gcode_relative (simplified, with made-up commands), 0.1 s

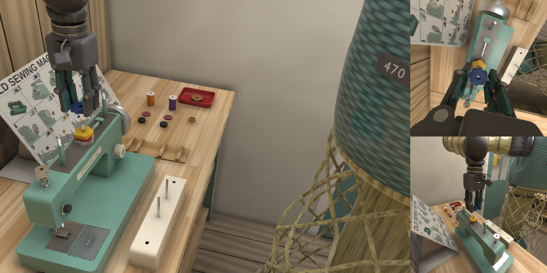R 540 -429 292, 0 0 -100, -77 64 0, 38. Base. Camera 634 265 694, -41 -70 -58, -89 45 9

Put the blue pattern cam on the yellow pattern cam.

G91 G1 X0.2 Y0.6 Z-7.0 A0.0 B0.0 C0.0 S31.8
